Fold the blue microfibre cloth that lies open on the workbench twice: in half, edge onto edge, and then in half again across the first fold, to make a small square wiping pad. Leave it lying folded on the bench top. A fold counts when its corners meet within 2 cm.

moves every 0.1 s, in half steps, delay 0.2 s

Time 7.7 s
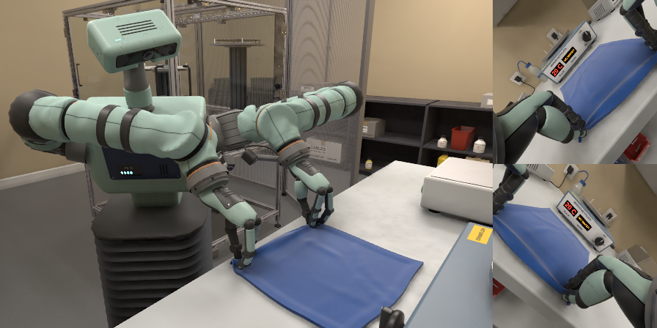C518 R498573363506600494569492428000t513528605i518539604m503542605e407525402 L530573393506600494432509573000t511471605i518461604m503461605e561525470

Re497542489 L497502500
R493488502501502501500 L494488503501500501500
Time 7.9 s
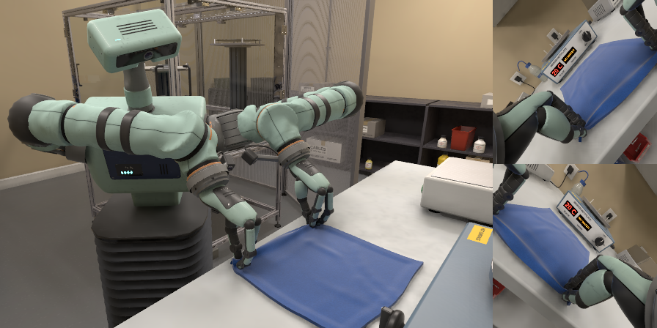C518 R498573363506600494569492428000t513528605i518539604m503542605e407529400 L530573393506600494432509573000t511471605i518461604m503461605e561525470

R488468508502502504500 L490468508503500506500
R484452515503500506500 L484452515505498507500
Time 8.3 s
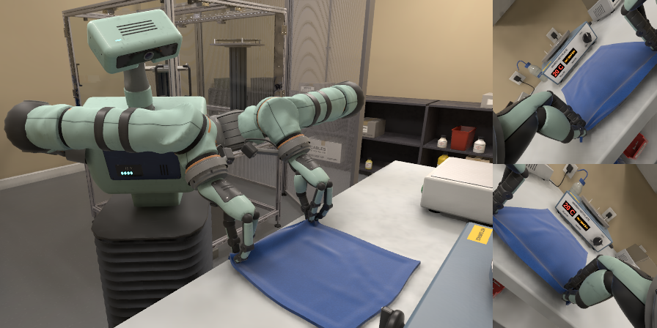C518 R496568364504600496568495427000t513528605i518539605m503542605e405526400 L529567395503600496431505572000t512471605i518461604m503461605e561525470

R469452529512500511500 L470454527509500508500
R473458527512500511500 L472458526512500511500
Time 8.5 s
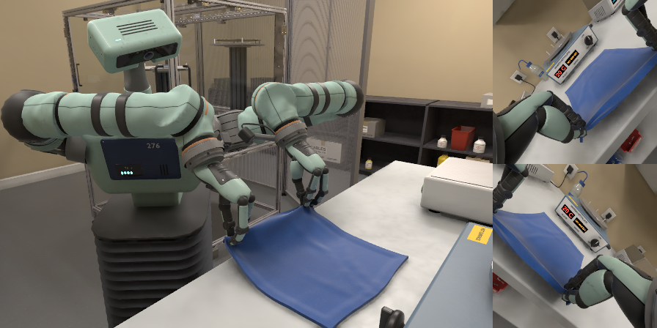C518 R494562367501600499568499427000t513528605i518539604m503542605e404522401 L526562398500600499431501572000t512471605i518461604m504461605e561524470

R478460521510500509500 L478460521515502513500
R494470503 L499470501515500513500
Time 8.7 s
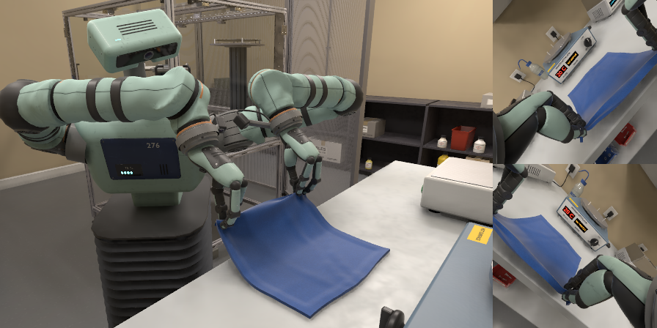C518 R491557370497600503568505427000t513528605i518539604m503541605e403519402 L523557401497600503431496572000t512471605i518461604m504461605e560523470

R515482484501500499500 L520482481513500512500
R516494482e529520507 L520492481509500508500
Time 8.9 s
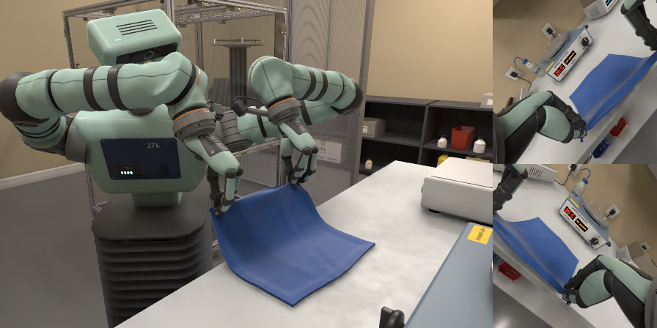C518 R490554371495600506568508427000t513529605i518539605m503540604e404517403 L522554401492599509432488572000t512471605i518461604m504461605e560523469

R507498493
hold
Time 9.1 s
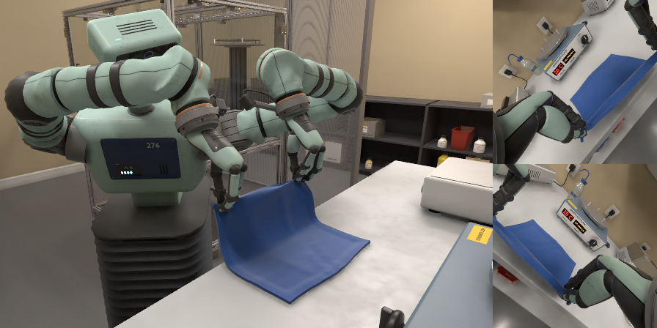C518 R492553368496600506568507427000t513529605i518539605m503540604e407518404 L525553399488598513432482571000t512471605i518461604m504461605e560522468

R496496504499500499500 L496494504
hold
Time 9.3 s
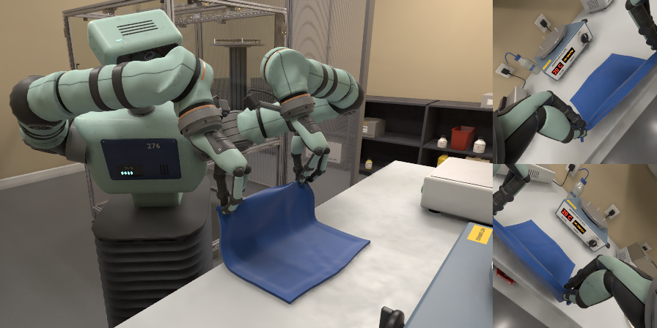C518 R493553368496600506568507427000t512529605i518539605m503540604e407519404 L525553398488598513432482571000t512471605i518461604m504461605e560522468

R496498502
hold
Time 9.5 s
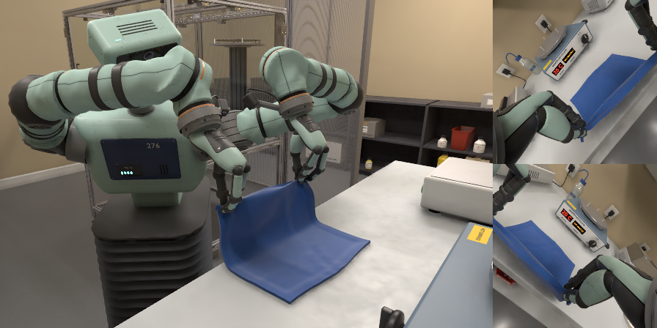C518 R493553368496600506568507427000t512529605i518539605m503540604e407519404 L525553399488598513432483571000t512471605i518461604m504461605e560522468

hold
L494494503
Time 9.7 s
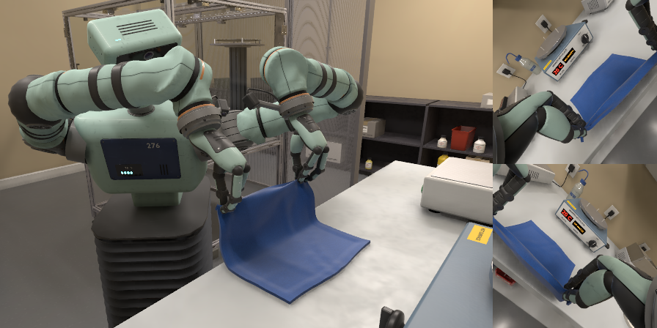C518 R492553368496600506568507427000t512529605i518539605m503540604e407519404 L525553399488598513432483571000t512471605i518461604m504461605e560522468

hold
hold
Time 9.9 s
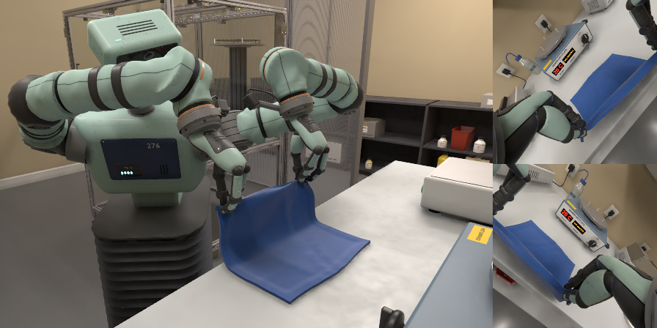C518 R492553368496600506568507427000t512529605i518539605m503540604e407519404 L525553399488598513432483571000t512471605i518461604m504461605e560522468

hold
R500498500490498491500 L501498499503500503500
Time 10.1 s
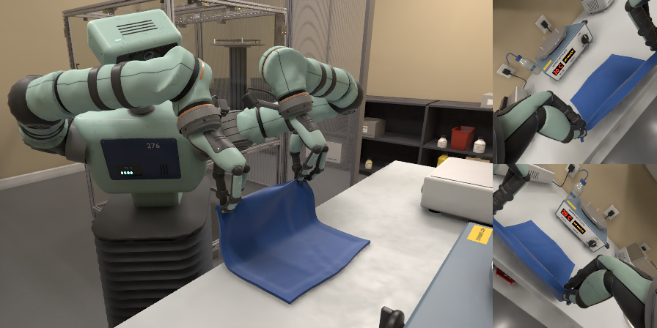C518 R492553368496600506568507427000t512529605i518539605m503540604e407518404 L525553399488598513432483571000t512471605i518461604m504461605e559522468

R503496497479498481500 L507498495504498504500
R507496493476498476500 L511496491506498508500
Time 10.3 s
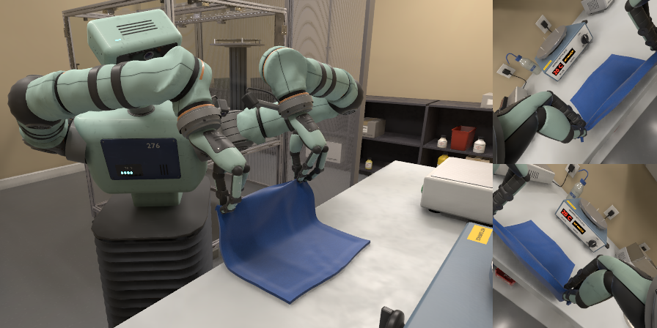C518 R493553368499600502569503427000t513529605i518539605m503540604e405519403 L525553399487598514432481571000t512471605i518461604m504461605e559522467

R515498486476498476500 L518498484508500510500
R527502476479498478500 L527504473511500512500
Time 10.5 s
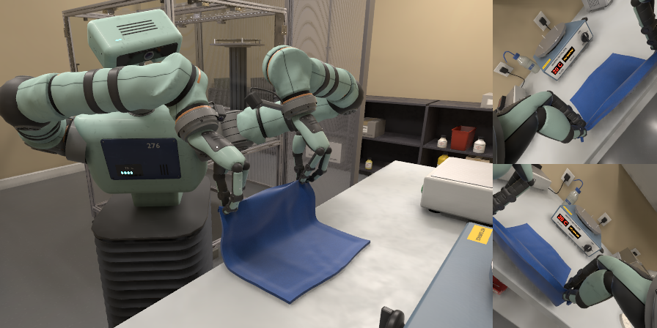C518 R494553366507599493569490428000t513529605i518539605m503540604e401519401 L526553397484597516432478570000t512471605i518461604m504461605e559522467

R536506466481498480500t505536481 L536512466515500513500
R540512458484500482500 L540520458515500513500
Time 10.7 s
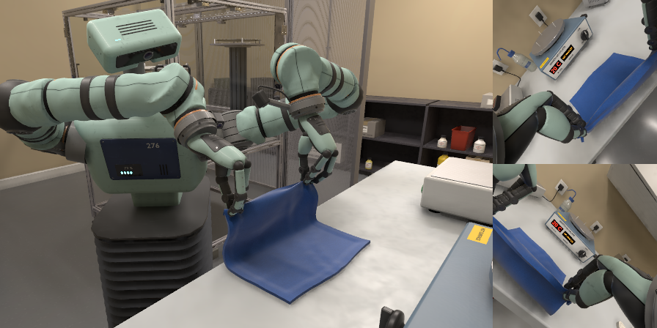C518 R497554363515598485568478430000t512529605i518540605m503540604e401522400 L529554394480596520433472569000t512471605i518462604m504461605e559522465

R540520455488500486500 L540528458514500515500t506462479
R533528463487500488500m501489494 L534534466514500515500
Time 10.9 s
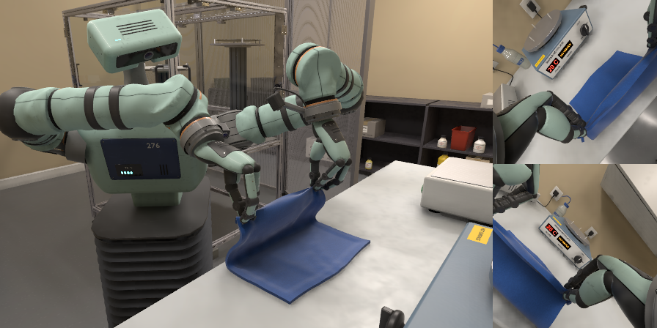C518 R502555358521595479566470432000t513530605i519540605m503540604e404525400 L533556390475593526435464567000t512471605i518462604m504461605e558522462

R525536472485500487500 L525534472514500515500
R519538479489500488500 L517532481509500511500e487494470
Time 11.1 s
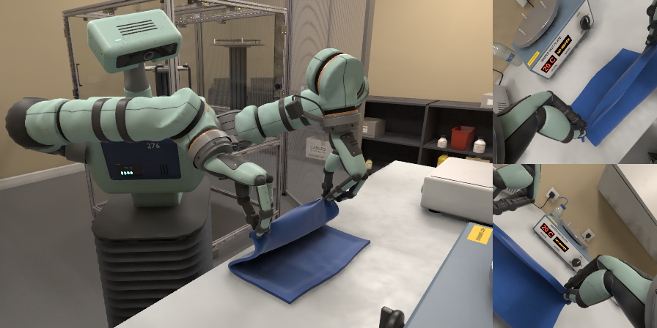C518 R506558353525593474565464433000t513530605i519540605m503540605e408529401 L537560385469590532438456564000t512471605i518462604m504461605e557522458

R513538485 L512532487e492496482
R508534491 L508526491500498500500e495500488
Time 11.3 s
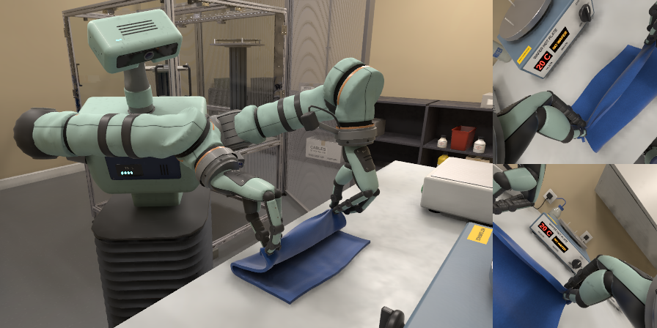C518 R509563350529591471564459435000t513530605i519540605m504540605e409534401 L539564383465586536440450562000t512470605i518462604m504461605e555521455

R504526496 L506520497
R501514499 L501510501
